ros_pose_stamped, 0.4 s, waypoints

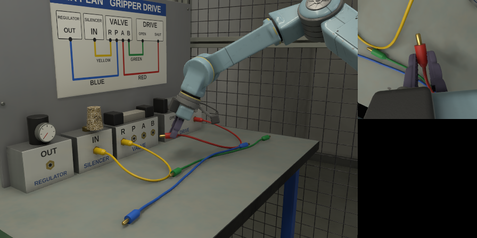R 685 -41 84, 30 27 -91, 72 -69 4, 15. Base. Camera 140 681 324, 58 -79 -21, -81 -59 0
pose: {position: {x: 0.6846, y: -0.0412, z: 0.0843}, orientation: {x: -0.898, y: -0.387, z: -0.197, w: 0.065}}
gripper: {position: 0.0152}
base: {forward: 0.0000, left: 0.0000, turn_left: 0.000}

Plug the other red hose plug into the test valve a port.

pose: {position: {x: 0.7255, y: -0.0514, z: 0.1187}, orientation: {x: -0.961, y: -0.184, z: -0.204, w: 0.017}}
gripper: {position: 0.0000}
